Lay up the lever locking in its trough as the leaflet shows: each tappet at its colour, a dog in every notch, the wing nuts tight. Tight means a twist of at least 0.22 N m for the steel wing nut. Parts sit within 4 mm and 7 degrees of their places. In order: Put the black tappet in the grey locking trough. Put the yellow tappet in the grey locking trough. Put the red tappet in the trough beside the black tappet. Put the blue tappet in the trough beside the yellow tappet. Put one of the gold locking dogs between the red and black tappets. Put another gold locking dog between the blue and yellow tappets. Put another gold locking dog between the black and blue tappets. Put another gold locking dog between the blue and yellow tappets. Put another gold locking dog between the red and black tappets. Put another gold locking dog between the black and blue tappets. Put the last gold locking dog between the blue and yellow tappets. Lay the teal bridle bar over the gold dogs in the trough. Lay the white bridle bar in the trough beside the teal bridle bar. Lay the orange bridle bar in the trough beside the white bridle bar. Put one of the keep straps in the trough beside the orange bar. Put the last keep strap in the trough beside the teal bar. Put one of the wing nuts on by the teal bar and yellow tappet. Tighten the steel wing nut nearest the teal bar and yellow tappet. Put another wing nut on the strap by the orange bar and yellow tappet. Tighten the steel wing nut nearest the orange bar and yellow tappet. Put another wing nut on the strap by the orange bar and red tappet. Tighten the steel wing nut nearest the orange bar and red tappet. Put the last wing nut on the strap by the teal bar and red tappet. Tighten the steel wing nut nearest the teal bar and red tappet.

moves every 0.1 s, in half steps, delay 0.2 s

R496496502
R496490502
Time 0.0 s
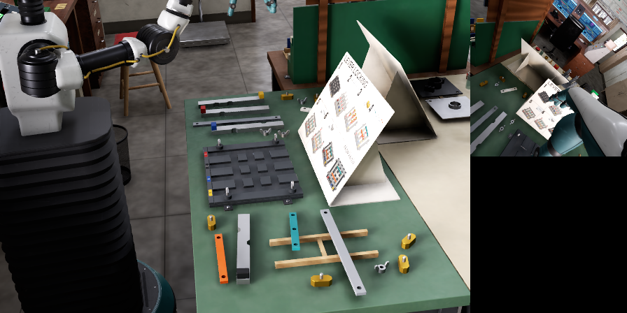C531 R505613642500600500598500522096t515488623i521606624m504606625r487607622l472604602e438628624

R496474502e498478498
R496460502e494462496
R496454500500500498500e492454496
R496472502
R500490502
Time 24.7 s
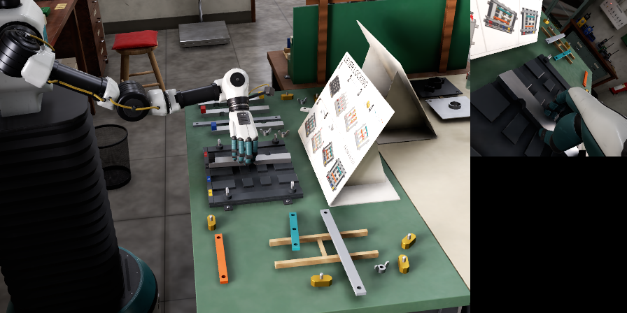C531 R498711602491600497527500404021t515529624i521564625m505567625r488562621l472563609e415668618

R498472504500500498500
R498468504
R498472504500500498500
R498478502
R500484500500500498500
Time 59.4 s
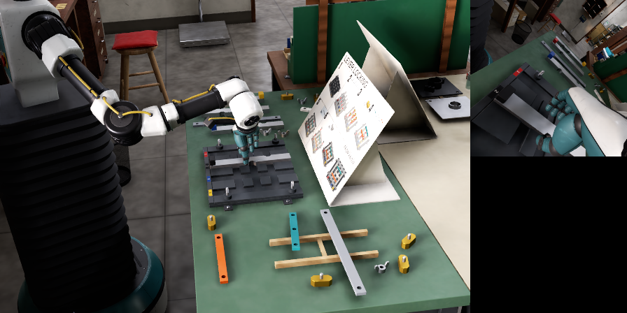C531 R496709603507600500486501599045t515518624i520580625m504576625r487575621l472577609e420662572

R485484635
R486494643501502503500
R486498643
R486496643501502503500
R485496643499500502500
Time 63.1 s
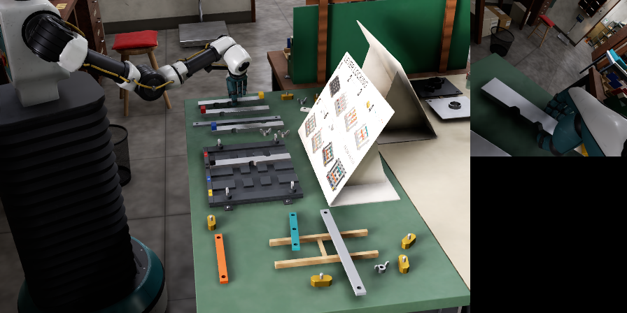C531 R487716713501600500488500599035t515521624i521571625m504571625r488571621l472572609e420671658

Rt500503500i500496500m500496500r500496500l500495500
Rt500503500i500495500m500501500r500496500l500495500
Rt500504500i500501500m500501500r500501500l500495500
Rt501507499i500496499m500497499r500499500l500499500
Rt502523493i499488496m500492498r500497499
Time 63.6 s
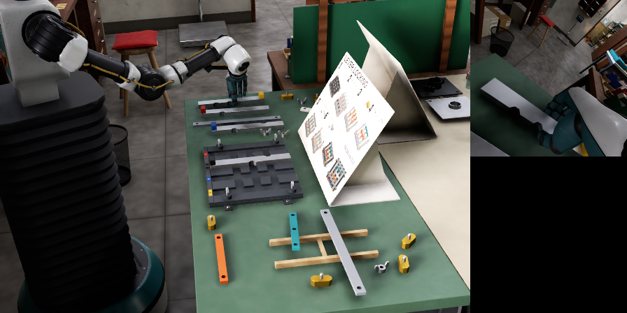C531 R487716714501600500488500599028t515524624i521567626m504568625r488567622l472564609e420671658

Rt504536485i499478493m500488496r500494498
Rt505540481i499476491m501487495r501493498
Rt505540481i499475491m501486495l500498500
hold
R497494501
R497490501
R497484501
R498472499500502500500
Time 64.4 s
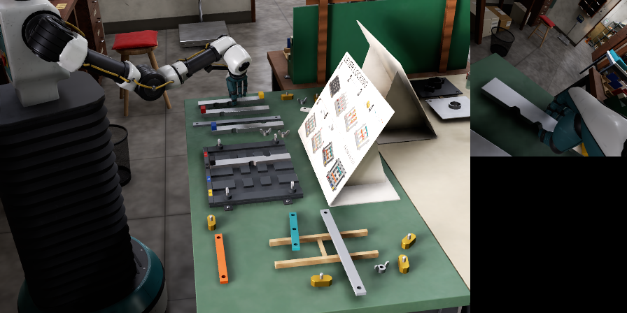C531 R487716713500600500488500599024t515528624i519566625m504567625r488567621l472562609e420671658

R500442494500506500500
R501414484500512500500
R501410460500526500500t501539481i502474490r500496499
R502434439500538500500
R505462424500546500500
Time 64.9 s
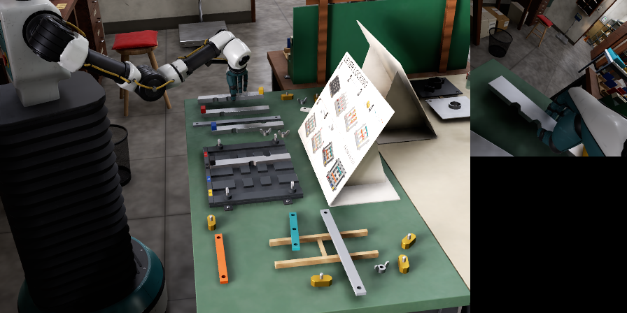C531 R487708712500600500492500600023t518528624i518567626m504566625r488564621l472562609e420671657

R507478424500548500500
R505486424499548502500
R505490425499548502500
R505492425500546500500
R505492424500546500500
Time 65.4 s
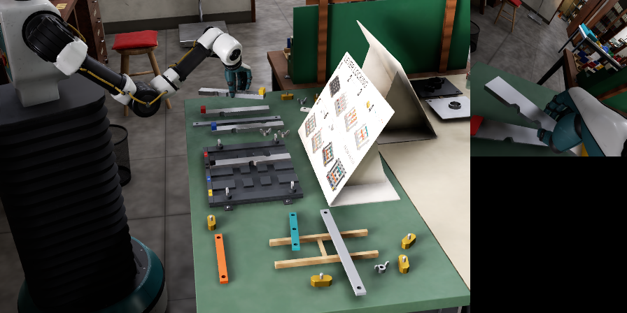C531 R489700695499600500527500596024t517528624i522567626m504566625r488565621l472562609e416681647

R505492424500548500500t500540481
R505492424500548500500
R505492424500548500500
R503492423499546502500
R505490424500548500500
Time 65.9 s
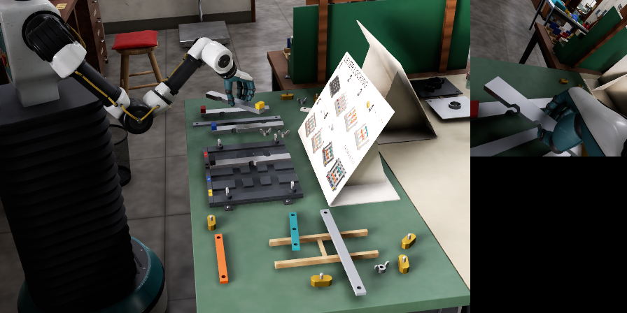C531 R490700677499600501562500578024t516528624i522566626m504566625r488565621l472562609e411689634

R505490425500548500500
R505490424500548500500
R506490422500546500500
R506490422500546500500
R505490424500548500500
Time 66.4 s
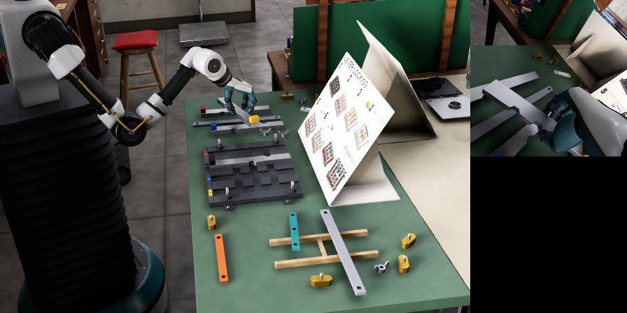C531 R492700658499600502588500548024t515528624i522566626m504566626r488566622l472562609e408692621

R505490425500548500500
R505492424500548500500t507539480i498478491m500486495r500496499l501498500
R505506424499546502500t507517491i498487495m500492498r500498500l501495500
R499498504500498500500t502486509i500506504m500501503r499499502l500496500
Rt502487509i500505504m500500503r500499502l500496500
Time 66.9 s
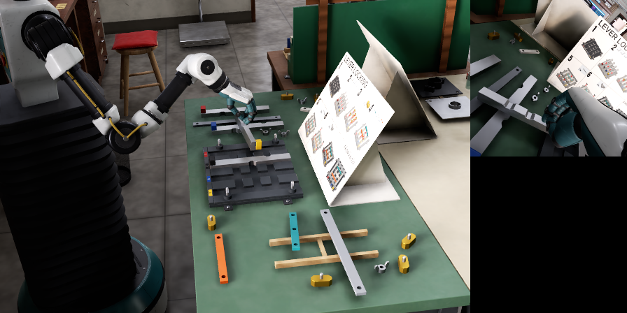C531 R494699640500600503600499510000t513551616i521552621m504557622r488560620l472562609e407692607

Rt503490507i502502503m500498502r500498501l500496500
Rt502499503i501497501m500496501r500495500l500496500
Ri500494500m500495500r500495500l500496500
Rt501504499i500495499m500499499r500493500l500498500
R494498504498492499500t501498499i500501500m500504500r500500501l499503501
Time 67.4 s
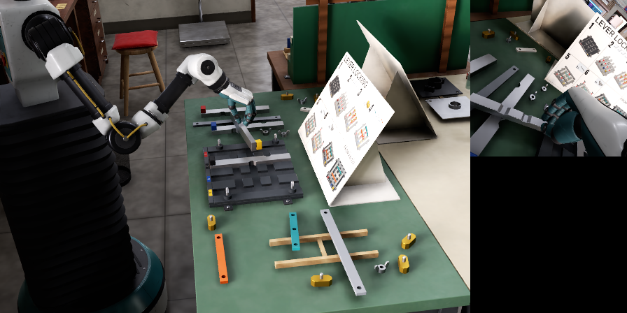C531 R494699640500600503599499511001t514540625i521556626m504555626r488558622l472555609e407692608

R490502511496482499500t500484501i500515501m500515501r499514501l498515502
R488504515496474501500t500473501i501525501m500526501r500527500l499526501
R488504515496472501500t500473500i500525500m500520500r500522500l500523500
R492512512496480501500i500517499m500516499r501512499
R494524506498490499500i499508498r500508499l502509498
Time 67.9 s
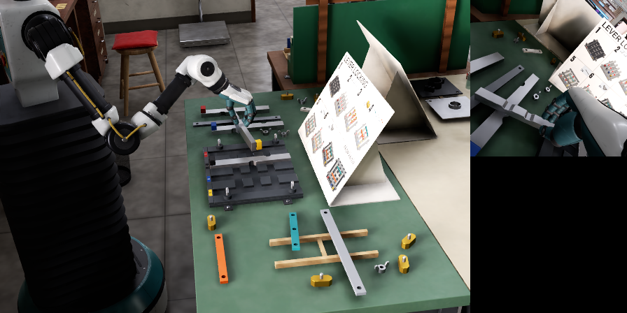C531 R493700642500600501597500523032t515524626i521570627m504572626r487571623l470572611e407692607

R495530502
R496526501l501504499
R494520500t500499500
R492510499
R490500499
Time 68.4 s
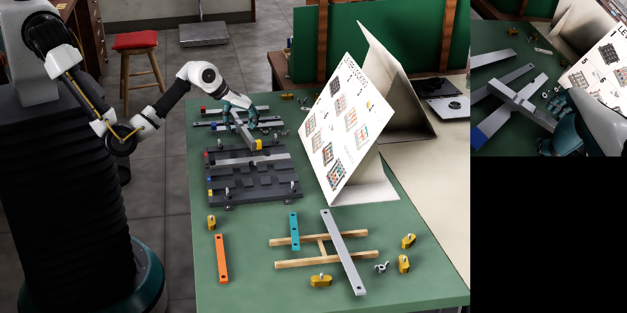C531 R492705643500600500596500529056t515512625i521582625m504582625r487583622l472584609e404693606

R488494498
R486492497
R484492497
R482490496
R482490496m500498500
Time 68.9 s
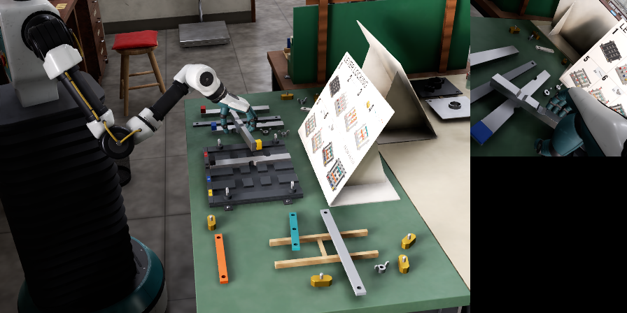C531 R490707642500600500596500529058t515511625i521584625m504584625r487583622l472585609e402694605

R482492496i501498501
R482494496i501497501
R482496496
R484494497i500496500m500497499
R488492498i500495500m500497499
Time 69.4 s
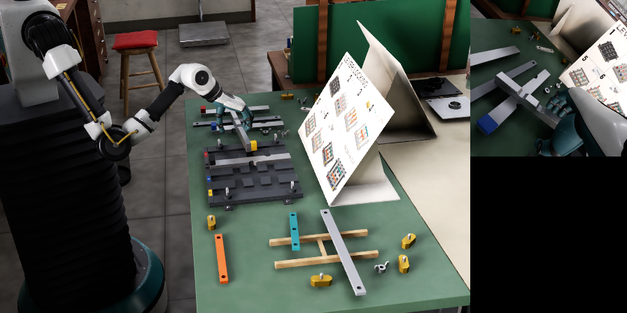C531 R487705641500600500596500529058t515511625i521585626m504584626r487583622l472585609e400694602

R494488500
R502484505i499495500m500498500
R513482511i499496499m500500501
R518484515i500500499
R522484516i500503500m500501500
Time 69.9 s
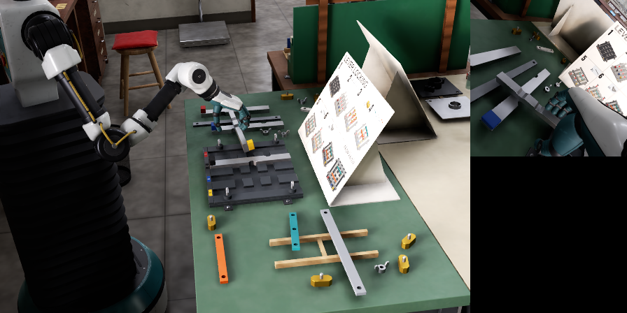C531 R486704641500600500596500529055t515511625i521581626m504581625r487583622l472585609e400694601

R516488510
hold
R499496502
hold
hold
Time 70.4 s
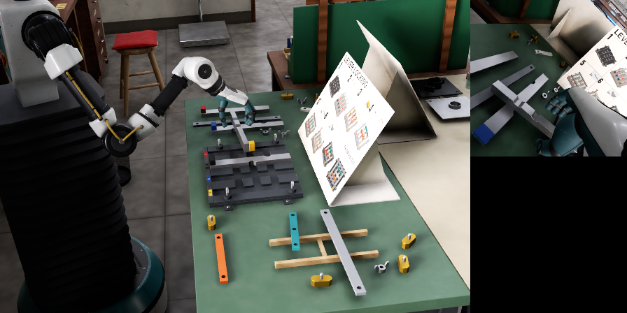C531 R490701643499600500596501529056t515511625i521582626m504582625r487583622l472585609e404693606

hold
hold
hold
R498496499
hold
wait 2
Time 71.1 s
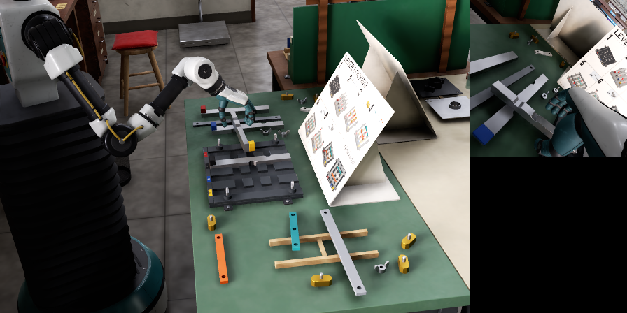C531 R490701643500600500596500529056t515511625i521582626m504582625r487583622l472585609e404693607

R508506501500510500500t500505500i500495500m500495500r500495500l500494500
R515514499500518500500
R513520498500516500500t500505500i500495500m500495500r500495500l500494500
R505522498t500504500i500495500m500495500r500495500l500496500
R500522500t500504500r500495500
R497518501t500504500i500497500
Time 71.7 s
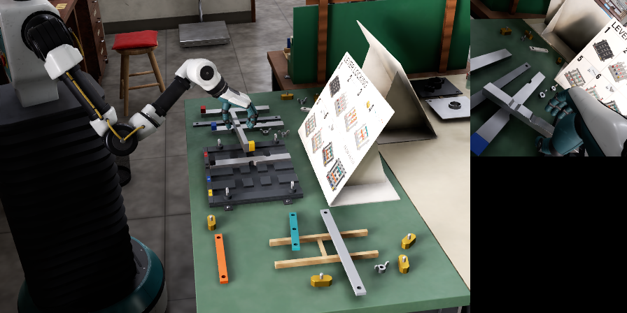C531 R492704643499600500598501521047t515515625i521578626m504577625r487579622l472579609e404693609

R497510501t500508499i500495499m500498500l500499500
Rt500501500i500499500m499500500
Rm500500501
Rt500498500m500501500
Rt500499500
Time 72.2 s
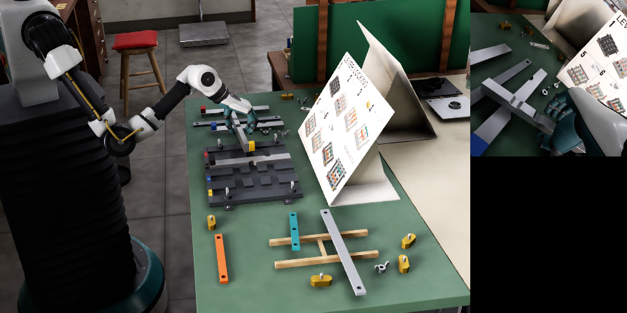C531 R493708643499600500598500521035t515523624i521571625m504573625r487574622l472576609e402694609

Rt500505500i500494500m500494500r500495500l500494500
Rm500495500
Rt500505500i500494500m500495500r500495500
Rt500504500i500494500m500494500r500495500l500495500
Rt500504500i500494500r500495500l500495500
Rt500504500i500494500m500495500r500495500l500495500
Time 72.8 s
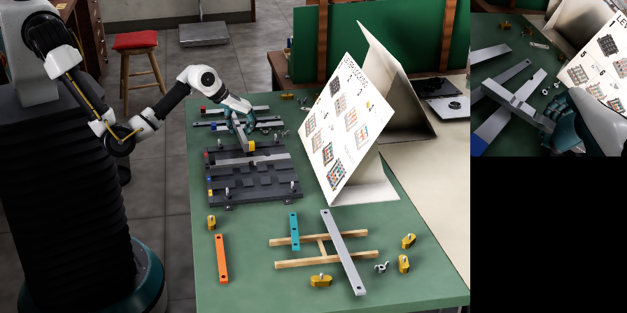C531 R493708642499600500598500521026t515526624i521566626m504568625r487568622l472570609e402694609

Rt500505500i500494500m500494500r500495500l500495500
Rt500505500i500494500m500494500r500495500l500495500
R497496501t500504500i500499500m500494500r500495500l500495500
Rt500505500i500500499m500499499r500495500l500495500
Rt500506498i500493498m500497499r500492500l500493500
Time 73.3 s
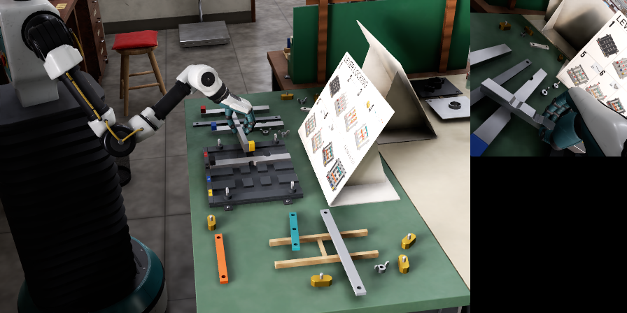C531 R493708643500600500598500521014t515531625i521560627m504560626r487561622l472562609e403694609

Rt501517494i499487496m500495497r500497499
Rt503526489i499482494m501491496r501494498
Rt503529488i499483493r501494498
Ri499482493r501495498l501499500
hold
Rr501494498
